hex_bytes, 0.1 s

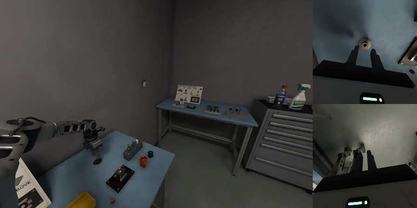R 401 353 9, 0 100 0, 87 0 -50, 14. L -373 508 505, 1 100 0, 86 -1 -51, 35. Base. Camera 565, 0 33 94, 100 0 0

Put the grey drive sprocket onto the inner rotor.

800800800800800800DF07FF800873800800800AEF800800800
